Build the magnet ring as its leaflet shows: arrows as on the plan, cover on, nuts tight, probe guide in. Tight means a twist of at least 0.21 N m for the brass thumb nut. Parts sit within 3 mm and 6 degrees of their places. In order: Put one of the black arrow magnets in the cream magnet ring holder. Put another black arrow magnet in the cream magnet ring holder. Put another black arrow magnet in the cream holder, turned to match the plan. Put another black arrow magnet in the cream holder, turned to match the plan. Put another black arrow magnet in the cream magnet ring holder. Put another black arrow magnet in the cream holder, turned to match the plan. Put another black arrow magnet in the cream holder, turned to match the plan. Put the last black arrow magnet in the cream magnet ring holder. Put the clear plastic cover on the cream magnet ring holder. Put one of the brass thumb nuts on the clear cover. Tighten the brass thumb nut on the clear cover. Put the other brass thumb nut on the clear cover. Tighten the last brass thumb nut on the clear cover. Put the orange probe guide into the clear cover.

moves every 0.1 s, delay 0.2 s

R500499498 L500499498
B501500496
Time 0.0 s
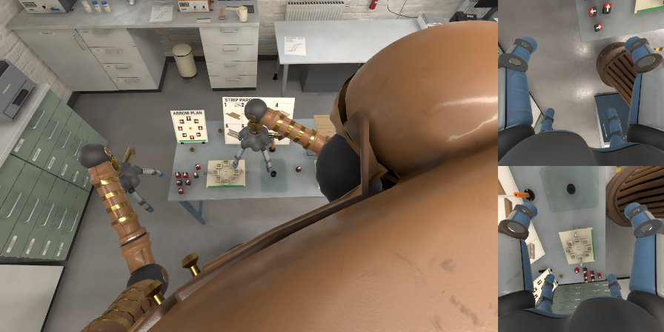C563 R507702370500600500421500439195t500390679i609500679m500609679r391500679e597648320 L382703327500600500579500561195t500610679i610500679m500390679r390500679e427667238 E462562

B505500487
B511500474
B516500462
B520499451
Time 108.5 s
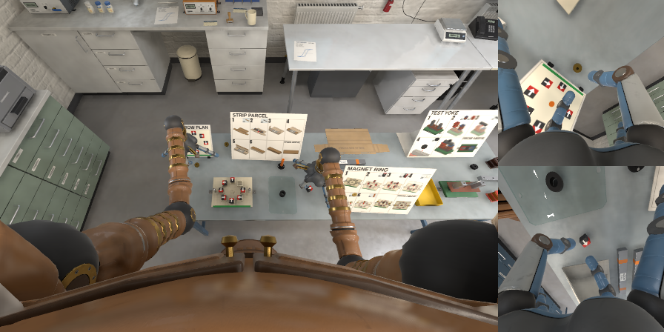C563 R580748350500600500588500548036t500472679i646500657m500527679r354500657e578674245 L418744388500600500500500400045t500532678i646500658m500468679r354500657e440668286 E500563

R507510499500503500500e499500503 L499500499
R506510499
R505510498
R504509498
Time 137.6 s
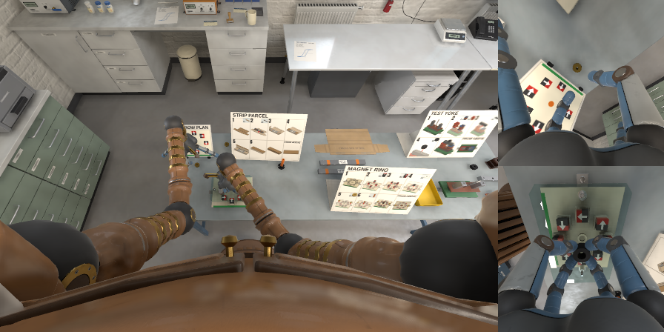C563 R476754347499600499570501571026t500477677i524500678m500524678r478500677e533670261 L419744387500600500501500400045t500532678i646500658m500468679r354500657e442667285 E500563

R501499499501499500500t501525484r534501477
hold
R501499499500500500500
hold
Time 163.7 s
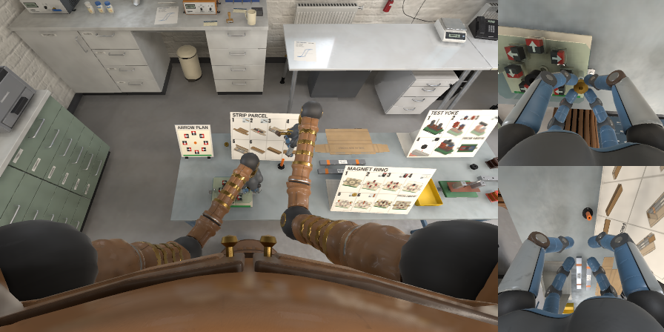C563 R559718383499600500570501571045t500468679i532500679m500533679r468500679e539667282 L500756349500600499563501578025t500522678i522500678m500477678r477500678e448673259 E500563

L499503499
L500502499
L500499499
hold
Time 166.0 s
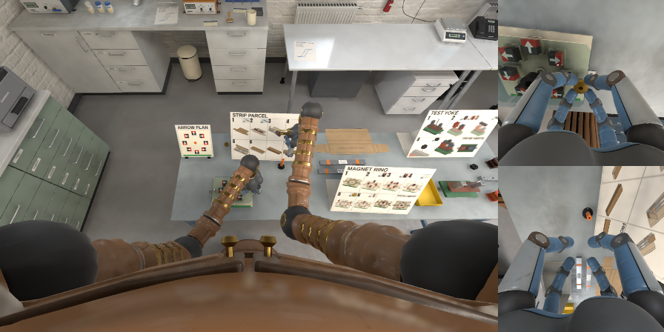C563 R559718383499600500570501571045t500468679i532500679m500533679r468500679e539667282 L500759349500600500563501578025t500522678i522500678m500477679r478499678e449673259 E500563

L500500498501508499500
L500500498500514500500
L500501498500522501500
L500500498500529500500
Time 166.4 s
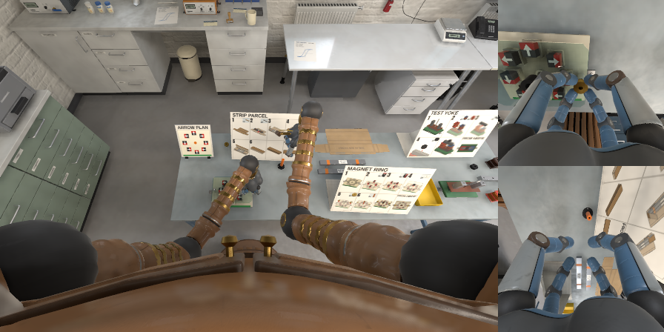C563 R559718383499600500570501571045t500468679i532500679m500533679r468500679e539667282 L500759349501600500569499572025t500522678i522500678m500477678r478500678e448673258 E500563

L500500498500532500500
L500501498500532500500
L499500499500532500500
L499500499500532500500
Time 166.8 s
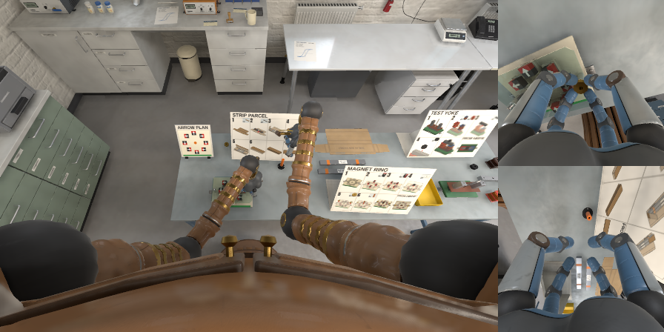C563 R559718383499600500570501571045t500468679i532500679m500533679r468500679e539666282 L500759348500600500594500535025t500522678i522500678m500477679r478500678e448673258 E500563

L500500499500532500500
L500500499500532500500
L500500499500532500500
L499500499500532500500
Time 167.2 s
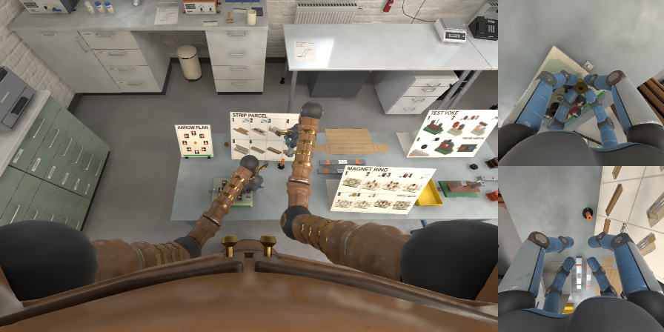C563 R559718383499600500570501571045t500468679i532500679m500533679r468500679e539667282 L501759348500600500598500480025t500522678i522500678m500477679r478500678e448673259 E500563

L499500499500532500500
L500500499500532500500
L500500499500532500500
L500500499500532500500
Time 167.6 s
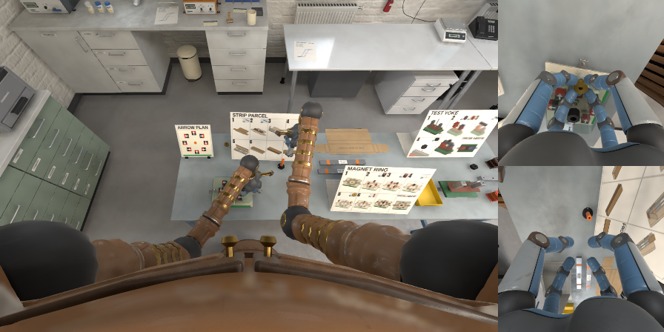C563 R559718383499600500570501571045t500468679i532500679m500533679r468500679e539666282 L501759348500600500580500440025t500522678i522500678m500477678r478500678e448673259 E500563

L500500499500532500500
L500500499500532500500
L500500499501532500500
L500500499501532500500
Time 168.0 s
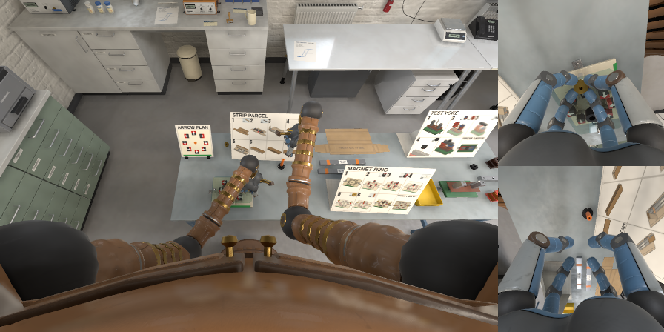C563 R559718383499600500570501571045t500468679i532500679m500533679r468500679e539666282 L501760348500600500541500409025t500522678i522500678m500477678r478500678e448673259 E500563

L500500499500532500500
L500500499500531500500
L500500499500531500500
L500501499500532500500
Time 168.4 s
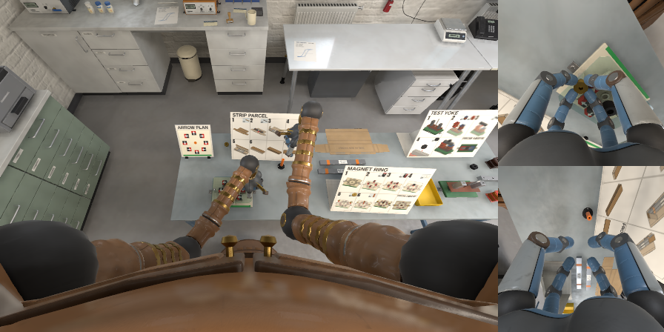C563 R559718383499600500570501571045t500468679i532500679m500533679r468500679e539666282 L501760348500600500493500400025t500522678i522500678m500477678r478500678e448673259 E500563

L500500499500532500500
L500500499500532500500
L500500499500532500500
L500500499500532500500
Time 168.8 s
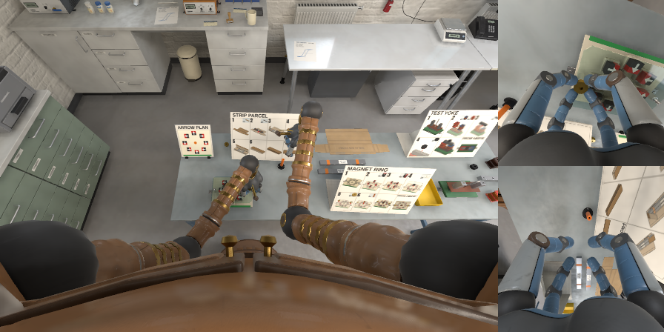C563 R559718383499600500570501571045t500468679i532500679m500533679r468500679e539667282 L500760348500600500441500419025t500522678i522500678m500477678r478500678e448673259 E500563

L500500499500532500500
L500500499501532500500
L500500499501532500500
L500500499500532500500
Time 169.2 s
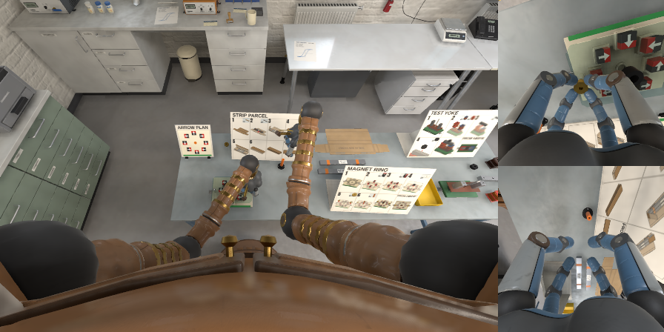C563 R559718383499600500570501571045t500468679i532500679m500533679r468500679e539666282 L500760348500600500412500452025t500522678i522500678m500477678r478500678e448673259 E500563

L501500499500532500500i489502495m501512494r511498494
L501500499500532500500
L500500499500532500500
L500500499500532500500
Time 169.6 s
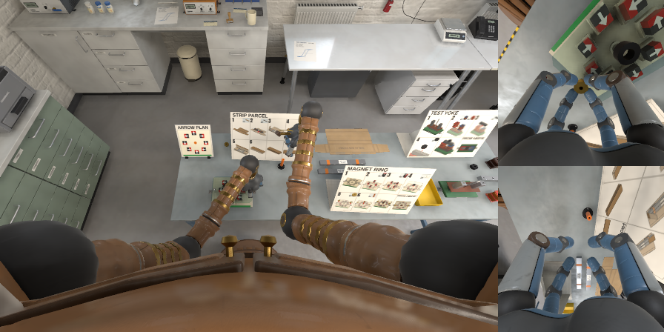C563 R559718383499600500570501571045t500468679i532500679m500533679r468500679e539666282 L500760348500600500400500500025t500522679i522500678m500478678r478500678e448673259 E500563

L500500499500532500500
L500500499500532500500
L500500498500532500500
L500500498501532500500
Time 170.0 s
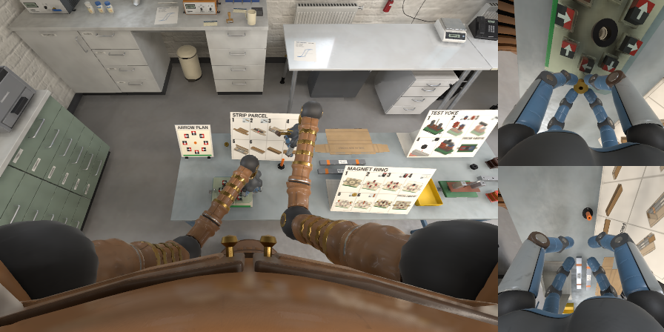C563 R559718383499600500570501571045t500468679i532500679m500533679r468500679e539666282 L500760348500600500412500548025t500522679i522500678m500478678r478500678e448673259 E500563

L500500499501532499500
L500500499500532500500
L500500498500531500500
L500500499500531500500
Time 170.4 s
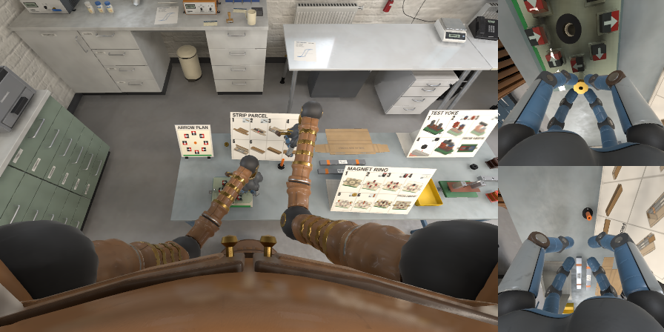C563 R559718383499600500570501571045t500468679i532500679m500533679r468500679e539667282 L500760348500600500446500584025t500522679i522500678m500478678r478500678e447673259 E500563

L500500499500532500500
L500500498500532500500
L500501498500528500500
L500500499500522500500
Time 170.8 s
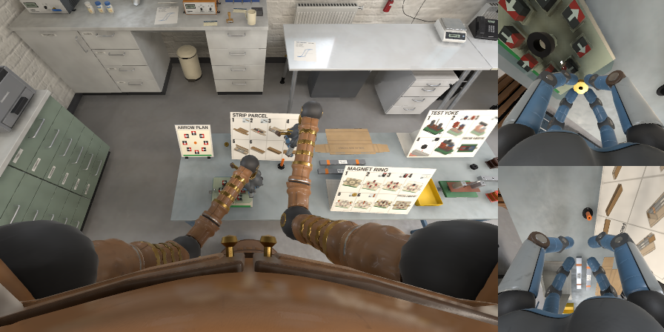C563 R559718383499600500570501571045t500468679i532500679m500533679r468500679e539667282 L500760348500600500499500600025t500522679i522501679m500478678r478500678e447673259 E500563

L500500499500512500500
L500500498500504499500
hold
Li488500494m501511495r510499495
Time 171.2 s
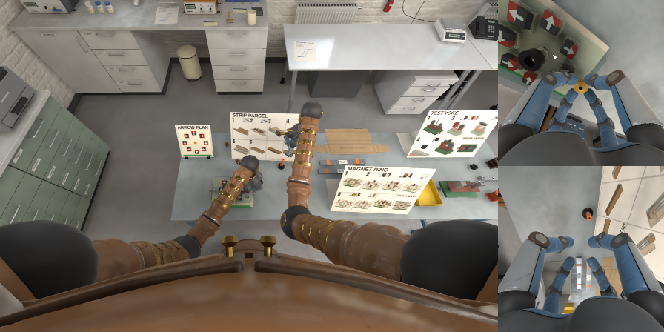C563 R559718383499600500570501571045t500468679i532500679m500533679r468500679e539667282 L500760348500600500520500598025t500522679i522501679m500478678r478500678e447673259 E500563

Lt500494497i490500495m500509496r508499496
Lt500497499i496500498m500504498r504499498
Lt500501500i501500500m500499500r499500500
Lt500501500r499500500
Lt500502500i501500500m500498500r498500500
Lt500502500i502500500m500498500r498500500
Lt500505500i504500500m500495500r496500500
Lt500506499i507500499m500494500r495500500
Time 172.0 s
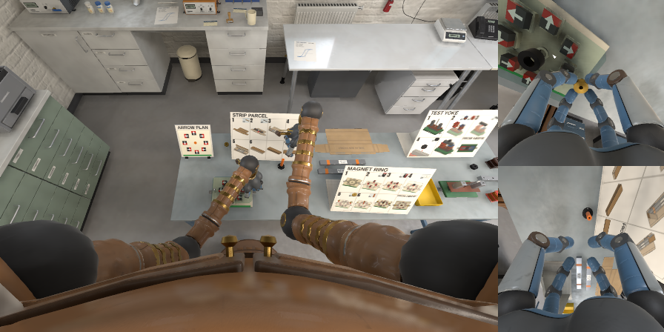C563 R559718383499600500570501571045t500468679i532500679m500533679r468500679e539667282 L500760348501600500520500598030t500525679i525501679m500475678r475500678e447673259 E500563

Lt500504500i505500500r495500501
Lt500502500
hold
L500499500500495500500i500499500
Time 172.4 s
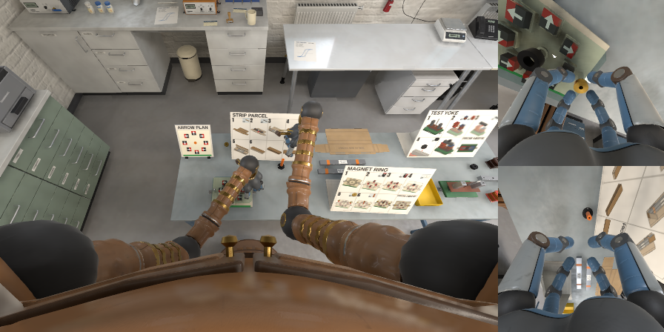C563 R559718383499600500570501571045t500468679i532500679m500533679r468500679e539667282 L500760348501600500520500598041t500531679i531501679m500470678r470500679e447673259 E500563

L500498500500487500500
L499498499500474500500
L499499499500461500500
L500500499500455500500
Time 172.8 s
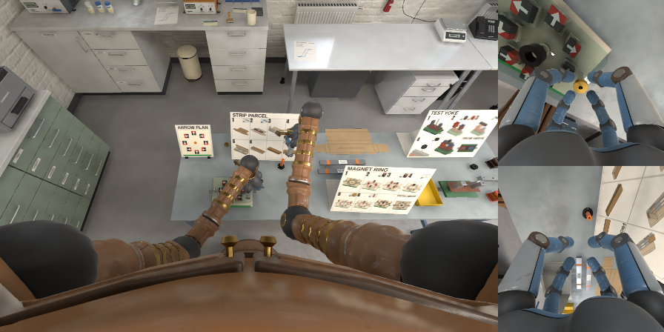C563 R559718383499600500570501571045t500468679i532500679m500533679r468500679e539666282 L500760348501600500498500600042t500531679i531500679m500470679r470500679e447673259 E500563

L500500499500454500500
L500499499500454500500
L499499499500454500500
L499500499500454500500
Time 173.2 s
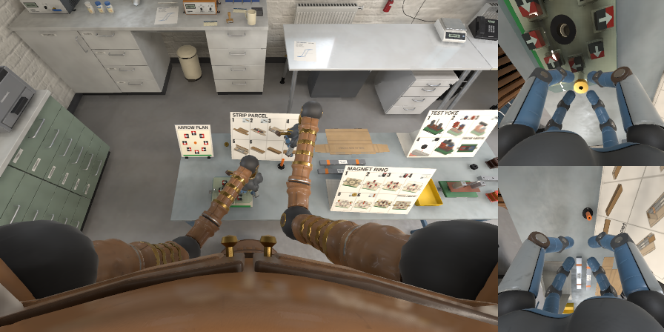C563 R559718383499600500570501571045t500468679i532500679m500533679r468500679e539667282 L500760348501600500440500580042t500531679i531500679m500470679r470500679e447673259 E500563

L500500499500454500500
L500499499500454500500
L499499499500455500500
L499499499499455500500
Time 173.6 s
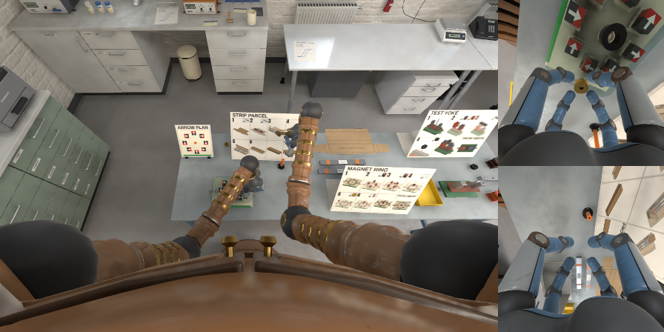C563 R559718383499600500570501571045t500468679i532500679m500533679r468500679e539667282 L500760348500600501402500521042t500531679i531500679m500470679r470500679e447673259 E500563

L500499499500454500500
L500500499500454500500
L500500499500454499500
L500499499500454499500
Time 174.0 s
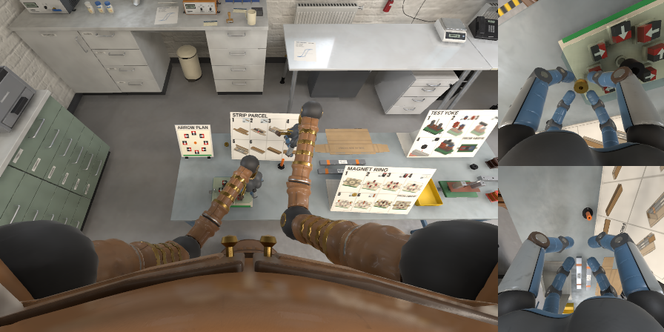C563 R559718383499600500570501571045t500468679i532500679m500533679r468500679e539666282 L500760348500600500412500452042t500531679i531500679m500470679r470500679e447673259 E500563

L500499499500454500500
L500499499500454500500
L499500499500454500500
L499500499500454500500
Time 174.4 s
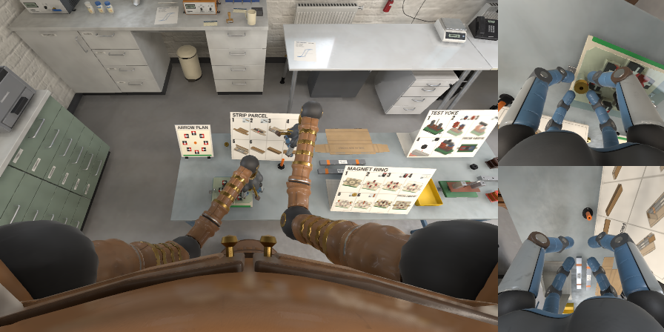C563 R559718383499600500570501571045t500468679i532500679m500533679r468500679e539667282 L501760348500600500474500403042t500531679i531500679m500470679r470500679e447673259 E500563

L500499499500454500500
L500499499500454500500
L499499499500454500500
L499499499500454499500
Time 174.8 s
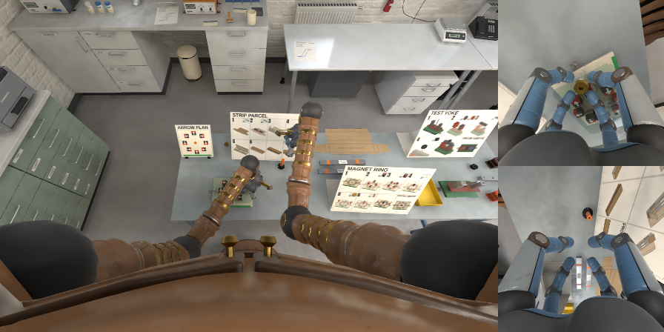C563 R559718383499600500570501571045t500468679i532500679m500533679r468500679e539667282 L501760348500600500536500407042t500531679i531500679m500470679r470500679e447673259 E500563

L500499499500454499500
L500499499500454500500
L500499499500454500500
L499500499500454500500
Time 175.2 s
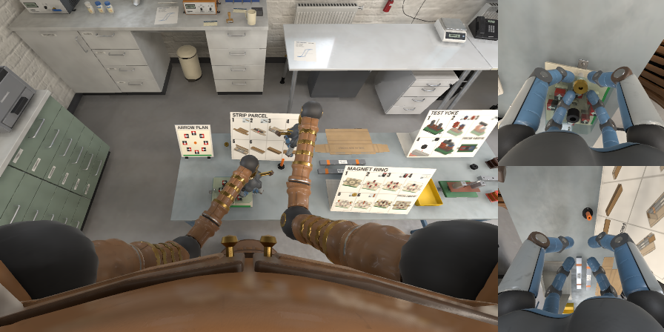C563 R559718383499600500570501571045t500468679i532500679m500533679r468500679e539667282 L501760348500600500589500454042t500531679i531500679m500470679r470500679e447673259 E500563

L499500499500454500500
L500499499500455500500
L500499499500455500500
L500499499500454500500
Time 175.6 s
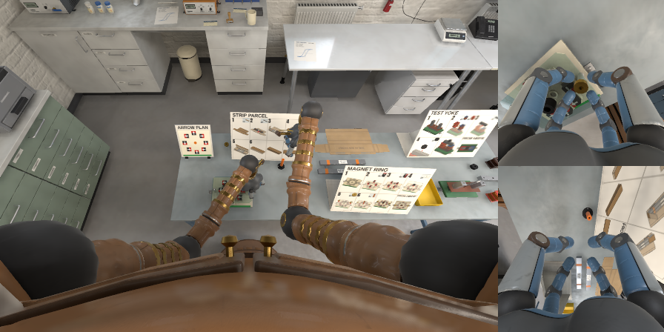C563 R559718383499600500570501571045t500468679i532500679m500533679r468500679e539667282 L500760348500600499597500524042t500531679i531500679m500470679r470500679e447673259 E500563

L500500498500461500500
L500500498500480500500
L499499499
hold
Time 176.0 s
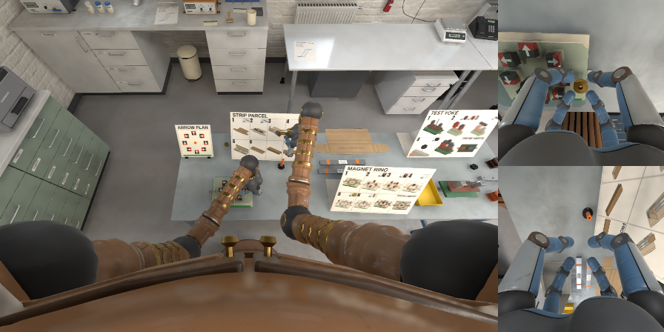C563 R559718383499600500570501571045t500468679i532500679m500533679r468500679e539667282 L500760348501600499565500576042t500531679i531500679m500470679r470500679e447673259 E500563

Lt500495500i496500500m500504500r505500500
Li495500500
Lt500495500i495500500m500504500r506500500
Lt500495500i495500500m500505500r506500500
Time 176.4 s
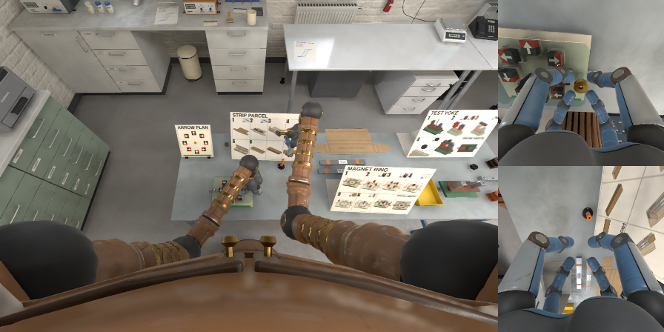C563 R559718383499600500570501571045t500468679i532500679m500533679r468500679e539667282 L500760348501600499565500576035t500527679i528500679m500472679r473500679e447673259 E500563

Lt500495500i495500500r506500500
Lt500495500i495500500m500505500r506500499
Lt500500499i495500500m500505500r501500499
Lt500501499i500500499m500502500r501500499
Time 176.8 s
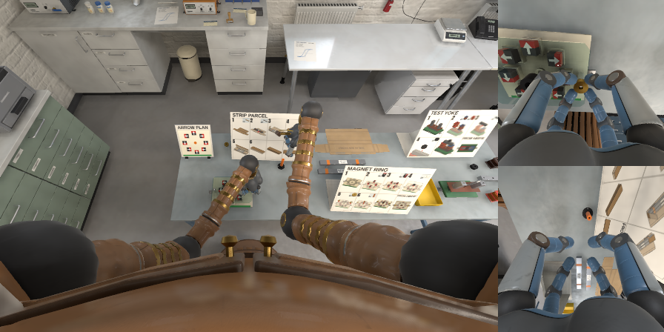C563 R559718383499600500570501571045t500468679i532500679m500533679r468500679e539667282 L500760348501600500565500576027t500523679i523500679m500476679r478500680e447673259 E500563

Lt500495498i494501497m500504498r507500497
L500500499t500491497i490500495m500507496r512500495
Lt500489496i487500494m500511494r515500493
hold
hold
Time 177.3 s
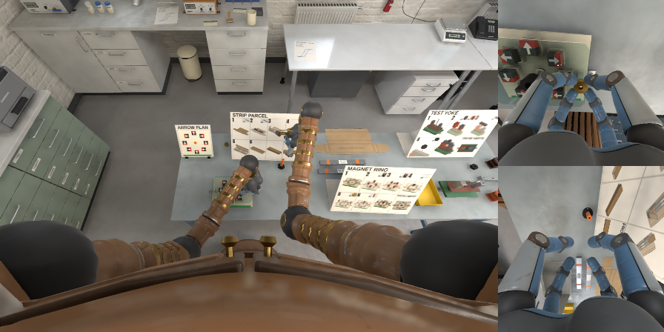C563 R559718383499600500570501571045t500468679i532500679m500533679r468500679e539667282 L500760348501600500565500576024t500521679i522500679m500478679r479500679e447673259 E500563

hold
L500499499500503501500
L500500499500510501500
L499500499501518500500
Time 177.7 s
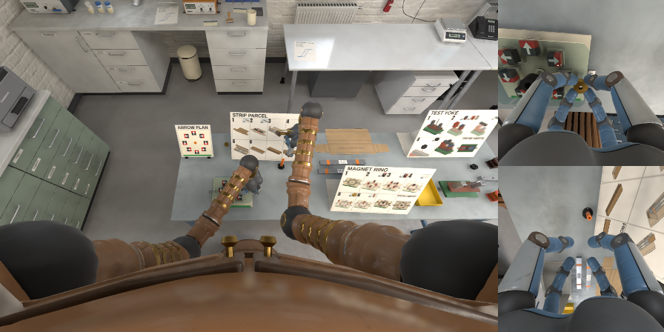C563 R559718383499600500570501571045t500468679i532500679m500533679r468500679e539667282 L500760348500600499567500575023t500521679i522499679m500478679r479500679e448673259 E500563

L499500499501526500500
L499501499500531500500
L499500499500532500500
L499500499500531500500
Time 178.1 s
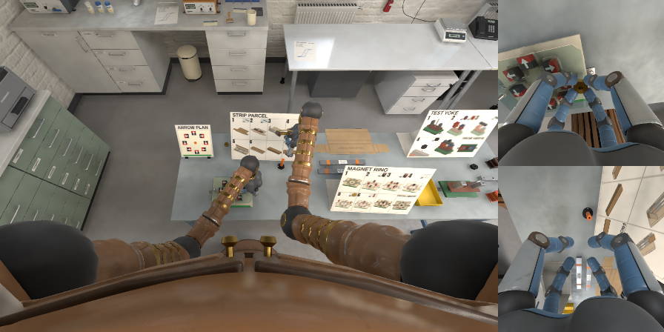C563 R559718383499600500570501571045t500468679i532500679m500533679r468500679e539666282 L500760348500600500589500545023t500521679i522499679m501478679r479500679e447673259 E500563

L499500499500531500500
L500500499500531500500
L500501499500531500500
L500500499500531500500
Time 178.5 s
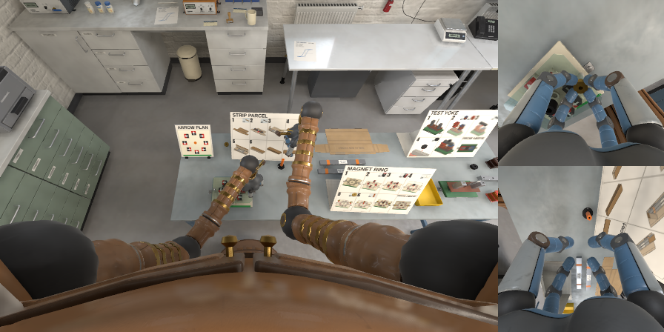C563 R559718383499600500570501571045t500468679i532500679m500533679r468500679e539666282 L500760348500600500600500498023t500521679i522499679m500478679r479500679e447673259 E500563

L499500499500532500500
L500500499500532500500
L500500499500531500500
L500500499500531500500m499512494r513502494
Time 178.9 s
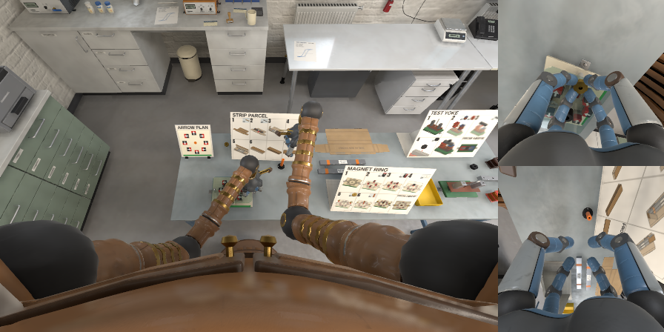C563 R559718383499600500570501571045t500468679i532500679m500533679r468500679e539666282 L501760348500600500590500456023t500521679i522499679m501478679r479500679e447673259 E500563

L500500499500531500500
L500500499500531500500
L500500499500532500500
L500500499500532500500
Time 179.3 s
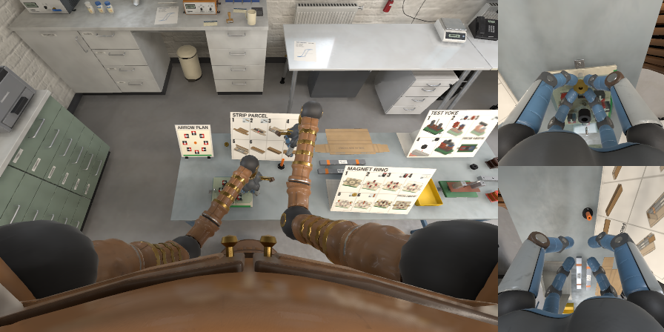C563 R559718383499600500570501571045t500468679i532500679m500533679r468500679e539666282 L501760348500600500559500419023t500521679i522499679m500478679r479500680e447673259 E500563

L500500499500531500500
L500500499500531500500
L500500499500531500500
L500500499500531500500
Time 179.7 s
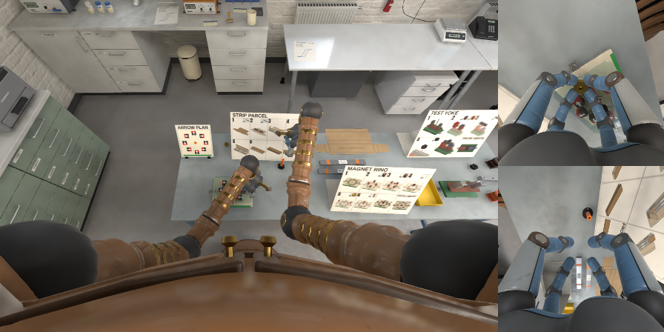C563 R559718383499600500570501571045t500468679i532500679m500533679r468500679e539666282 L501760348500600500508500400023t500521679i522499679m500478679r479500680e447673259 E500563

L500500499500532500500
L500500499500532499500
L500500499500531499500i488502494m501512494
L500500499501531500500
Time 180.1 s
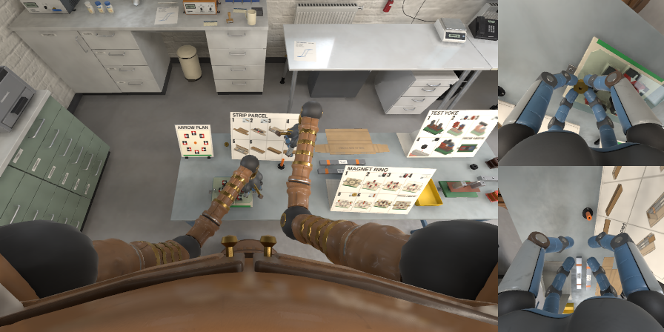C563 R559718383499600500570501571045t500468679i532500679m500533679r468500679e539666282 L500760348500600500465500406023t500521679i522499679m500478679r479500680e447673260 E500563

L500500499501531500500
L500500499500531500500
L500500499500532500500
L500500499500532500500
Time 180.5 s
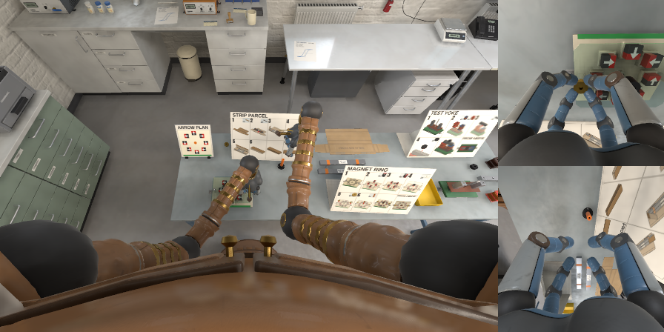C563 R559718383499600500570501571045t500468679i532500679m500533679r468500679e539666282 L500760348500600500425500433023t500521679i522500679m500478679r479500680e447673259 E500563

L500501499500531500500
L500500498500531500500
L500500498500531500500
L500500499500531500500
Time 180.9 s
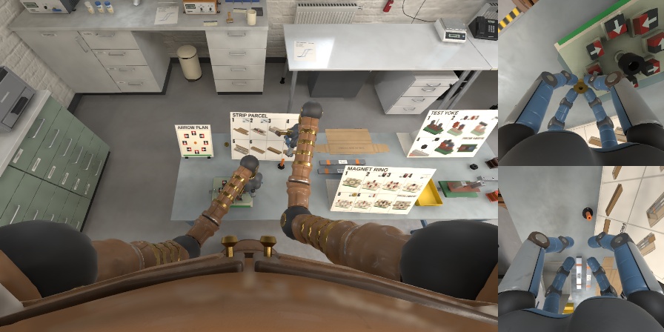C563 R559718383499600500570501571045t500468679i532500679m500533679r468500679e539667282 L500760348500600500403500477023t500521679i522500679m500478679r479500680e447673260 E500563

L500500498500532500500
L500500498500532500500
L500500498500531500500
L500501498500531500500
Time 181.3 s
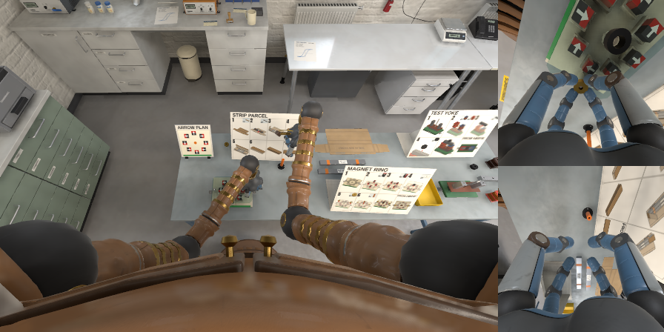C563 R559718383499600500570501571045t500468679i532500679m500533679r468500679e539667282 L500760348500600500405500532023t500521679i522500679m500478679r479500680e447673259 E500563

L500500498500531500500
L500500498500531500500
L500501499500532500500
L500500498500532500500
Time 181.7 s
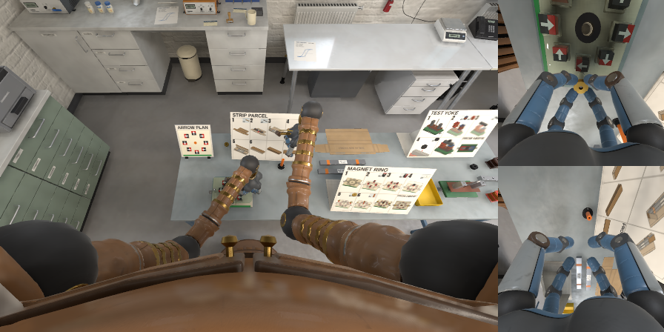C563 R559718383499600500570501571045t500468679i532500679m500533679r468500679e539667282 L500760348500600500431500572023t500521679i522500679m500479678r479500680e447673259 E500563

L500500498500531500500
L499500499500531500500
L499500499500531500500
L500501499500531500500
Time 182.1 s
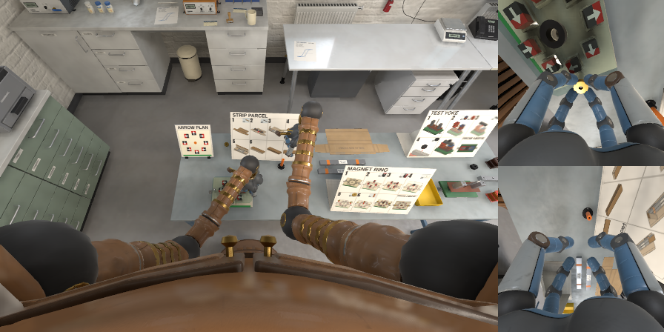C563 R559718383499600500570501571045t500468679i532500679m500533679r468500679e539667282 L500760348500600500467500595023t500521679i522500679m501479678r479500680e447673259 E500563

L500500499500529500500
L499500499500524500500
L499500499500515500500
L500500499500506500500
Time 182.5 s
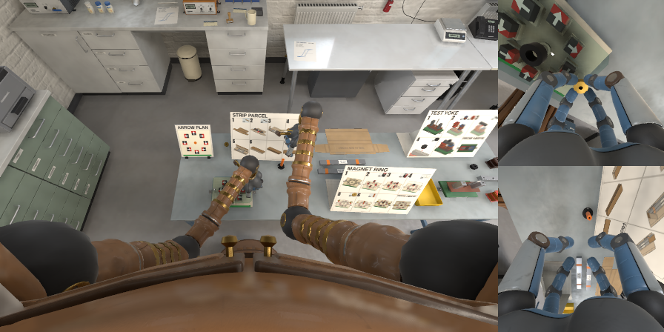C563 R559718383499600500570501571045t500468679i532500679m500533679r468500679e539667282 L500760348500600500517500599023t500521679i522500679m501479678r479500680e447673260 E500563

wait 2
L499500499500500500500t500495498i494500497m500506497r507500497
Lt500499500i499500500m500501500r501500500
Lt500501500i501500500m500499500r499500500
Lt500502500i502500500m500499500r499500500
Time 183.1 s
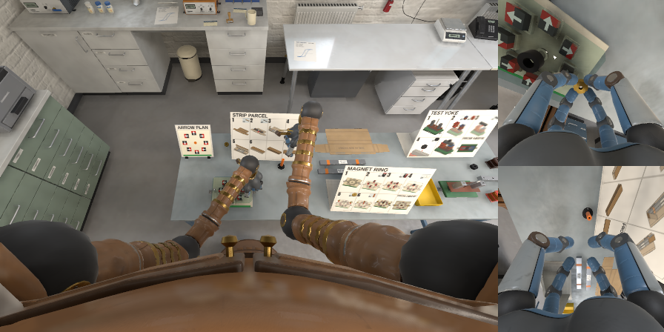C563 R559718383499600500570501571045t500468679i532500679m500533679r468500679e539666282 L500760348500600500522500597025t500522680i523500679m501478679r478500680e447673260 E500563

Lt500502499i502500499m500498499r498500499
L500500499t500503499i503500499m500497499r497500499
Lt500508499i508500500m500491500r490500499
Lt500507500i506500501m500493501r492500500
Lt500504500r495500500
